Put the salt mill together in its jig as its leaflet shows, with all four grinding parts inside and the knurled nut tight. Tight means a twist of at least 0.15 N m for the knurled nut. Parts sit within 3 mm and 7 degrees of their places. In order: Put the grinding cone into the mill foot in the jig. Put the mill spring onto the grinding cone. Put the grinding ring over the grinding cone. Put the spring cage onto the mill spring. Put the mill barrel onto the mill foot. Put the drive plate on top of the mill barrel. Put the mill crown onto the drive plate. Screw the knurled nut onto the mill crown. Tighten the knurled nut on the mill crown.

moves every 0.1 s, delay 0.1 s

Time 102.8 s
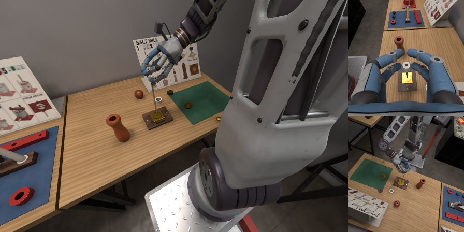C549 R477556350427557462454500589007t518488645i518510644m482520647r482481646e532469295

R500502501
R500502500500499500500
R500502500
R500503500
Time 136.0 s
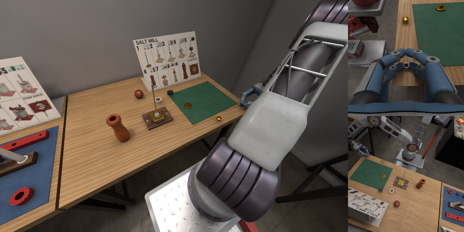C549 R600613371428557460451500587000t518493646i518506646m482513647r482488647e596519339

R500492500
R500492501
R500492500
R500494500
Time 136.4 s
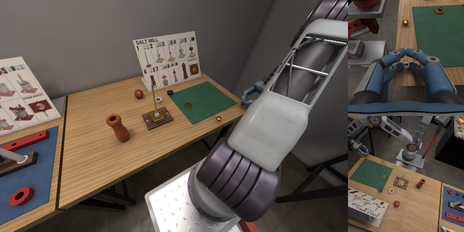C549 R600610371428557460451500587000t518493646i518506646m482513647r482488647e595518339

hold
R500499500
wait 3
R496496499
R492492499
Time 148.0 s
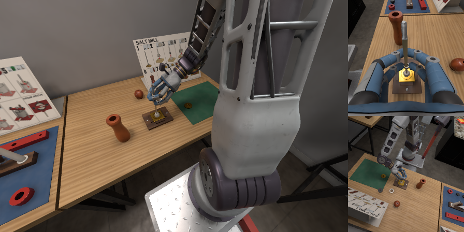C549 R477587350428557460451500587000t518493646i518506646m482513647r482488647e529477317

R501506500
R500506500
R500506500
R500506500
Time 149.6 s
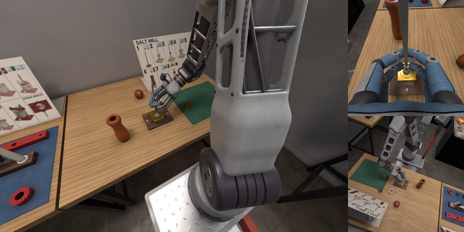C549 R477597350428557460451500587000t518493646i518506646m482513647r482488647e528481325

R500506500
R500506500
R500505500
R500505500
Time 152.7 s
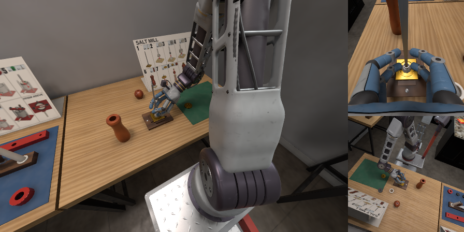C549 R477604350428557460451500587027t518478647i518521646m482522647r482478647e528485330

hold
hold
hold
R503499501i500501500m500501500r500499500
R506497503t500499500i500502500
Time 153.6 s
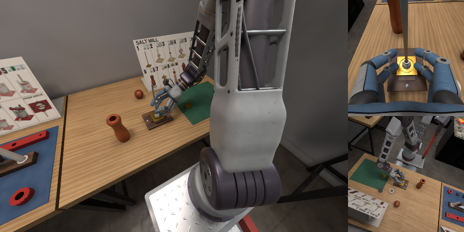C549 R481603352428557460451500587037t518473647i518526647m482526647r482474647e531485330

R518497514t500496500i500504500m500504500r500496500
R511498511t500499500i500501500m500501500r500499500
R504499510t500496500i500504500m500504500r500496500
R499499510t500499500i500501500m500501500r500499500
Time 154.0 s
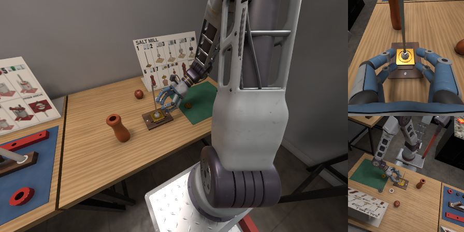C549 R487601357428557460451500587043t518470647i518529647m482529647r482471647e533486332

R496500512t500497500i500503500m500503500r500497500
R495501514t500499500m500501500r500499500
R493502517t500498500i500503500m500503500r500497500
R491502518i500501500m500502500r500499500
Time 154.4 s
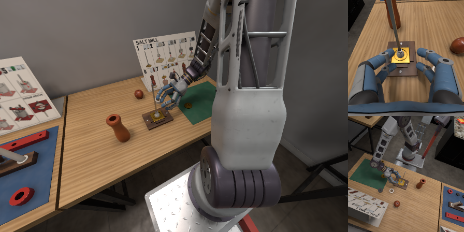C549 R486601362428557460451500587048t518468647i518532647m482532647r482468647e532488335

R490502520t500498500i500502500m500503500r500497500
R489503523m500501500r500499500
R487505526t500498500i500503500m500502500r500497500
R486505527i500502500r500499500
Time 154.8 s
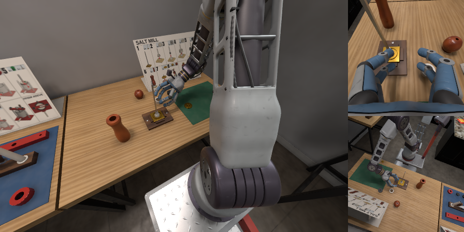C549 R482602370429557460451500587051t518466647i518534647m482534647r482466647e531491338

R487506525t500498500i500502500m500502500r500498500
R489505522
R491504517
R493503512
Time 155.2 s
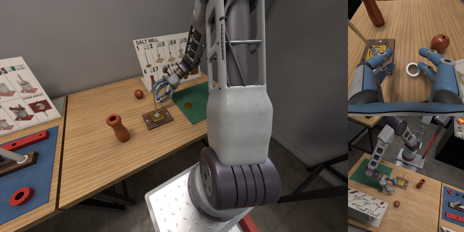C549 R477604379429557460451500587055t518464647i518536646m482535647r482465647e528496344

R496501507
hold
hold
hold
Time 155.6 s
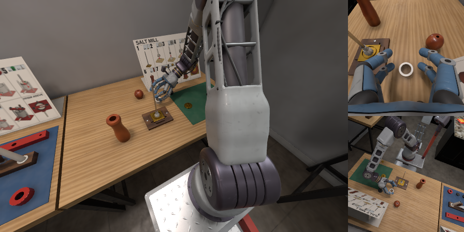C549 R475605383428557460451500587056t518464647i518536646m482536647r482464647e527498346

hold
R500502500
R500503500
R500505499
R500506499
R500508500
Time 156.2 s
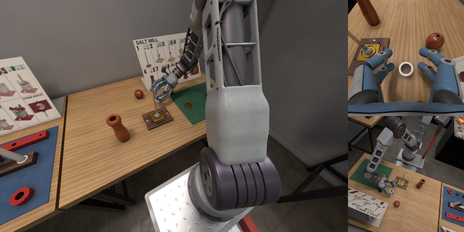C549 R475606383428557460451500587056t518464647i518536646m482536647r482464647e527499346

R501509500
R501510500
R500511500
R499509500
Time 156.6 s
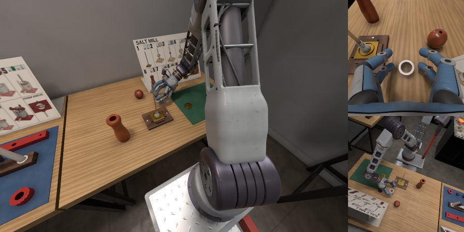C549 R475610383428557460451500587056t518464647i518536646m482536647r482464647e526501348

R500507500
R500505500
R500504500
R500502499
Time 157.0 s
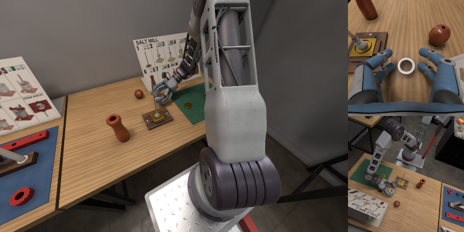C549 R475613383428557460452500587056t518464647i518536646m482536647r482464647e526503350

hold
hold
hold
R500500501t500501500i500498500m500498500r500502500
Rt500505499i500493499m500493499r500507499
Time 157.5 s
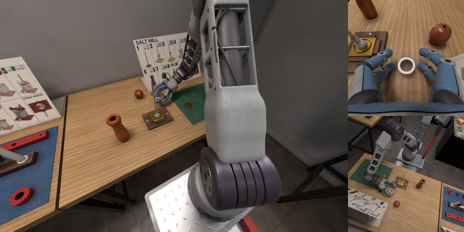C549 R475613383428557460451500587055t518464647i518536646m482535647r482465647e526503350

Rt500502500i500499500m500499500r500501500
Rt500503500i500497500m500497500r500503500
Rt500506500i500496500m500495500r500505500
Rt500509500i500491500m500495500r500507500
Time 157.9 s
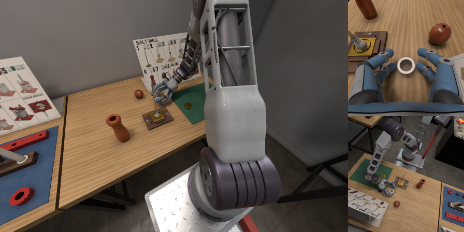C549 R475613383428557460451500587046t518469646i518531646m482531647r482469646e526503350

Rt500505500i500496500m500495500r500505500
Rt500505500i500496500m500495500r500505500
Rt500501500i500499500m500499500r500501500
Rt500503499i500495499m500494498r500506498
Rt500505498i500491498m500489497r500511497
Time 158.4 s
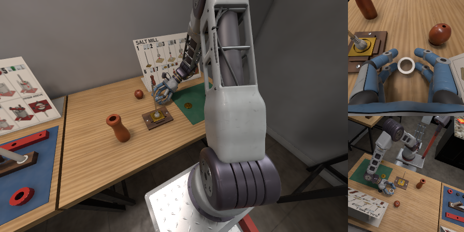C549 R475613383428557460451500587033t518476646i518525646m482528647r482473647e526503350

hold
hold
hold
hold
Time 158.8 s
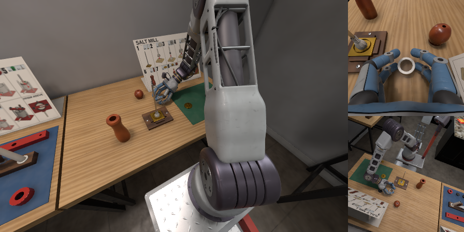C549 R475613383428557460451500587020t518481645i518517644m482527646r482474646e526503350

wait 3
R500496500
R500492500
R500486500
R500482500
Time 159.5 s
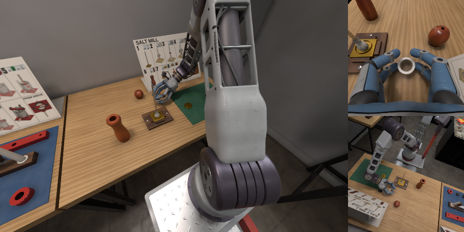C549 R475611383428557460451500587019t518481645i518517644m482527646r482474646e526501349

R501476499
R502473498
R502471496
R502471494
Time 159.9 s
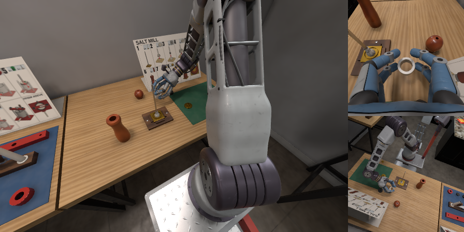C549 R476600382428557460452500588019t518481645i518517644m482527646r482474646e527495343

R503471493
R504470493
R504471492
R504472490
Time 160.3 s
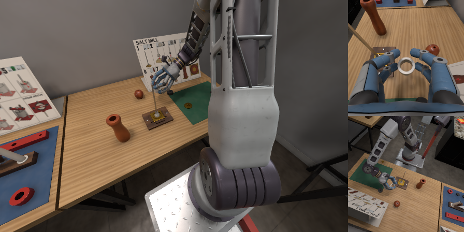C549 R477590379428558460452500588019t518481645i518517644m482527646r482474646e528490337

R505472489
R506472489
R506472489
R506473489
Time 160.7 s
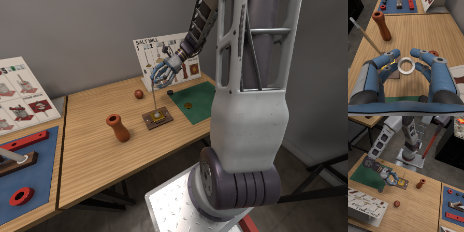C549 R479577375428557460452500588019t518481645i518517644m482527646r482474646e530482326

R506474489
R506474488
R505473487
R504471486
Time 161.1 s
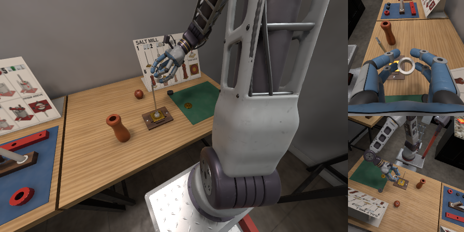C549 R482566370428557460452500588019t518481645i518517644m482527646r482474646e532477317

R503471484
R502472481
R500477479
R499482479
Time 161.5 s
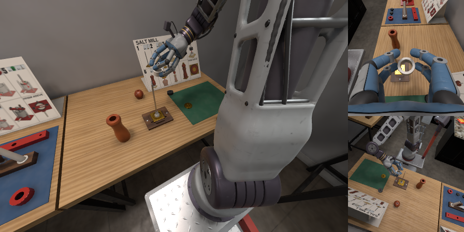C549 R483555362428558460452500588019t518481645i518517644m482527646r482474646e533472306

R496490479
R493497479
R489503481
R488504483
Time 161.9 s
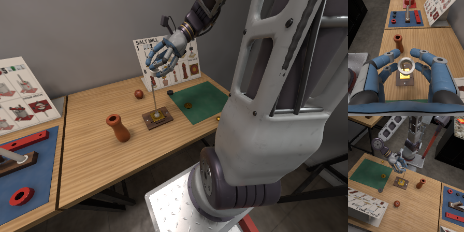C549 R481553355428557460452500587019t518481645i518517644m482527646r482474646e532470299

R490505486
R493504490
R496503495
hold
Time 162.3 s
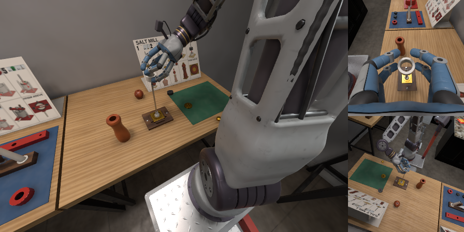C549 R477555350428557460451500587019t518481645i518517644m482527646r482474646e532469295

hold
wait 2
R500502500
R500505500
R500508500
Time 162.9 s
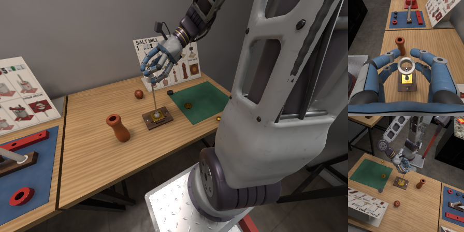C549 R477556350428557460451500587019t518481645i518517644m482527646r482474646e532469296

R500511500
R500514500
R500517500
R500518500
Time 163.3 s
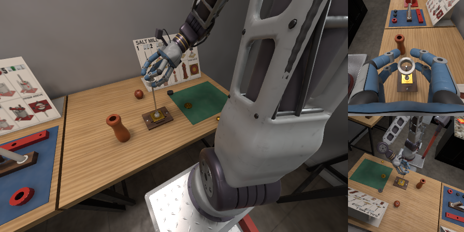C549 R477561350428557460451500587019t518481645i518517644m482527646r482474646e531470299

R500518500
R500518500
R500518500
R500518500
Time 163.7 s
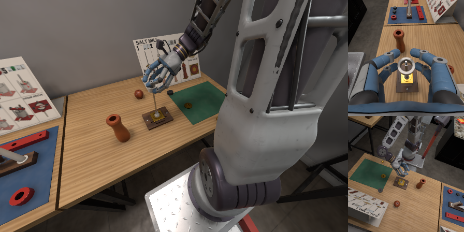C549 R477568350428557460451500587019t518481645i518517644m482527646r482474646e531471302

R500518500
R500518500
R500518500
R500519500
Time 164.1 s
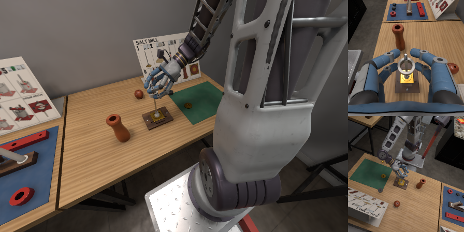C549 R477576350428557460451500587019t518481645i518517644m482527646r482474646e530473309

R500518500
R500518500
R500518500
R500519500
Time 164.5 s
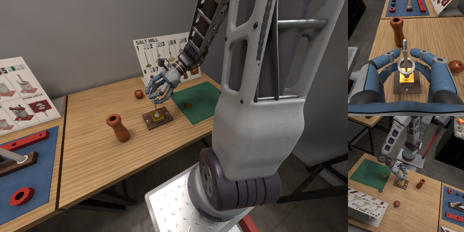C549 R477583350428557460451500587019t518481645i518517644m482527646r482474646e529475314

R501519500
R501518500
R500518500
R500518500
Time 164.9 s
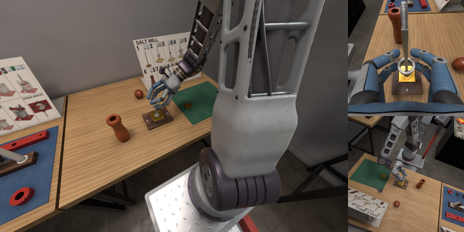C549 R477591350428557460451500587019t518481645i518517644m482527646r482474646e529478320

R500518500
R500518500
R500518500
R500516500
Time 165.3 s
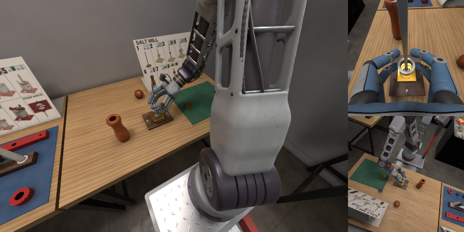C549 R477598350428557460451500587019t518481645i518517644m482527646r482474646e528481324

R500513500
R500510500
R500507499
hold
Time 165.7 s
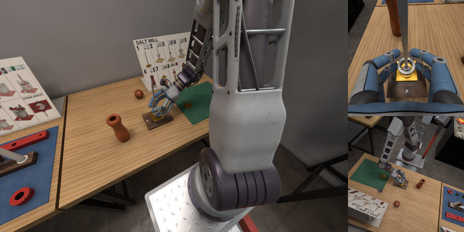C549 R477603350428557460451500587019t518481645i518517644m482526646r482474646e527484329

R500501500
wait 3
R501501500
R501502500
R500503500
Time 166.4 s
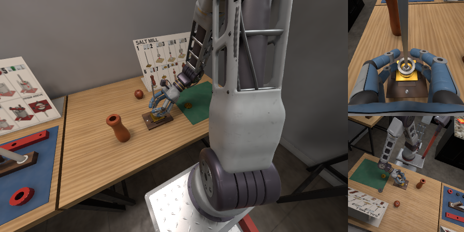C549 R477603350428557460451500587019t518481645i518517644m482526646r482474646e527484330

R500504500
R500505500
R500505500
R500504500
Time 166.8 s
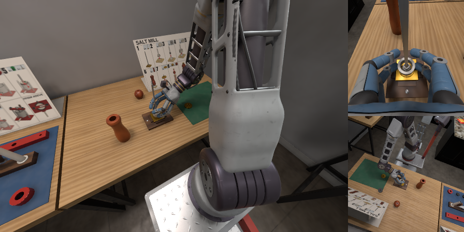C549 R477605350428557460451500587019t518481644i518517644m482526646r482474646e527485331

R500503500
R500503500
R500503500
hold
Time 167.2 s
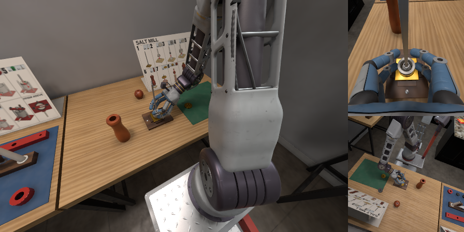C549 R477606350428557460451500587019t518481645i518517644m482526646r482474646e527486332

R500502500
R500502500
R500503500
R501502500
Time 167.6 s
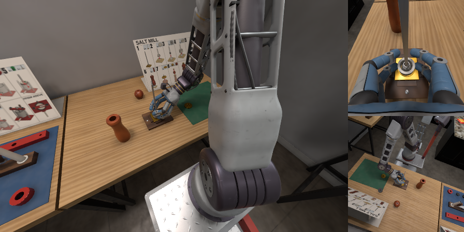C549 R477607350428557460451500587019t518481645i518517644m482526646r482474646e527487333

R501502500
R500502500
R500500500
hold
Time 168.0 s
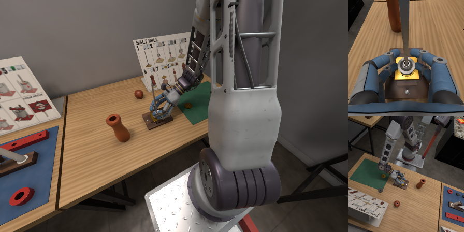C549 R477608350428557460451500587019t518481645i518517644m482527646r482475646e527487334

hold
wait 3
Rm500491498r500509498
Rt500497501i500504501m500495499r500505499
Rt500490502i500512502m500502500r500497500
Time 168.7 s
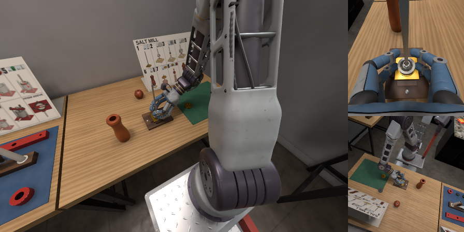C549 R477608350428557460451500587021t518481645i518517644m482527646r482474646e527487333

Rt500486502i500517502m500507500r500492500
Rt500488501m500507500r500491500
Rt500494500
Rr500497500
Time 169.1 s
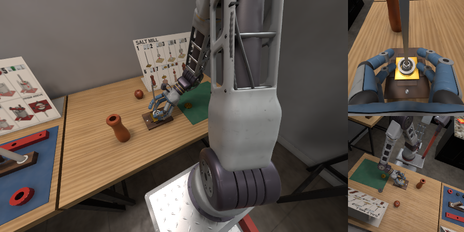C549 R477608350428557460451500587051t518466647i518533646m482534646r482466646e527487333

hold
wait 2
R500496500
R501492501
R503489502
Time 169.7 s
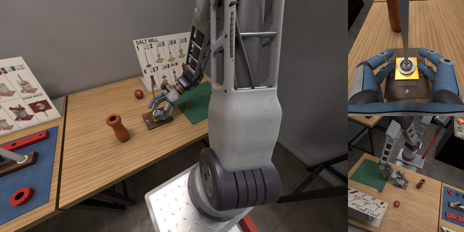C549 R477606350428557460451500587052t518466646i518534646m482534646r482465646e527486332

R506489504r500501500
R512490507
R518492511
R522495515
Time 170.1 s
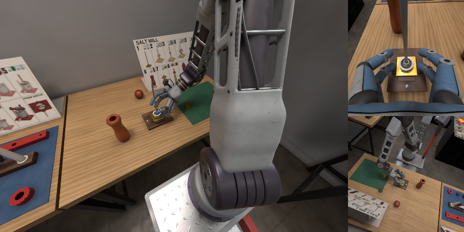C549 R482602353428557460452500587052t518466646i518534646m482534646r482466646e530485330

R523496517i500499500m500499500
R521498516499501499500i500500501
R518499515499503499500i500500501
R515500515499505499500i500500499
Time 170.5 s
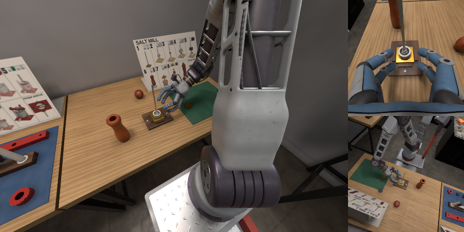C549 R490601359428558461453501588052t518466646i518534647m482534646r482466646e535486332

R513500516499505498500i500499499
R511500518498506498500t500501500
R509500520498506498500
R507500522498507498500
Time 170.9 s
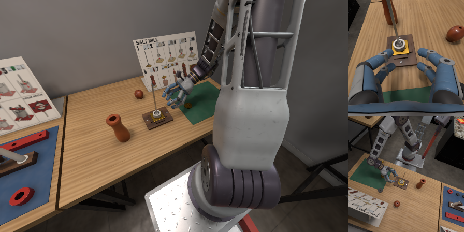C549 R495601366426558465460504592051t518466646i518533646m482534646r482466646e538487334

R506500523499507498500
R504501525499506498500r500501500
R503502526498506498500
R501503527498506498500
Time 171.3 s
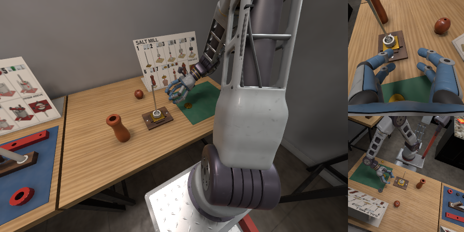C549 R496602377425560470469508595050t518467646i518533646m482534646r482467646e539490337

R499502528499507498500
R497503530499507498500
R496504531498507498500
R495504531498507498500t500504499i500495499m500494499r500506499
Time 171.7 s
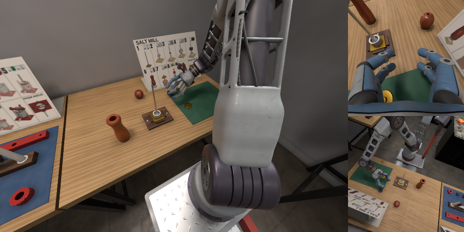C549 R495603389425561476478511597050t518467646i518533646m482534646r482467646e539494341

R493504531499506498500t500501500i500499500m500499500r500501500
R492504528499506499500
R492504524499505499500i500502501
R494503518499504499500
